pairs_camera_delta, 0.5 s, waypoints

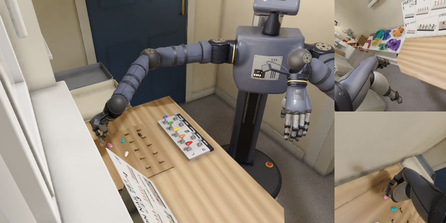R -280 107 1165, 2 80 60, -86 -29 41, 0, tips 15 37 124, 16 57 125, 7 44 67, -10 40 59, -21 39 53. L 402 48 929, 2 80 59, 18 -59 79, 96, tips 15 12 123, 21 -106 124, 4 -106 125, -13 -107 122, -28 -104 102. Base. Camera 873, -2 -80 -59

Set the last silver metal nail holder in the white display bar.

R: position x=+76 y=-38 z=+1 rotation rx=+3.1 ry=-20.0 rz=-17.8 thumb thumb_x=+2 thumb_y=+11 thumb_z=-3 index index_x=+1 index_y=-11 index_z=-4 middle middle_x=+0 middle_y=+1 middle_z=-5 ring ring_x=+0 ring_y=+2 ring_z=-3 little little_x=+0 little_y=+1 little_z=-2 | L: position x=+0 y=+0 z=+0 rotation rx=-0.1 ry=+0.0 rz=+0.0
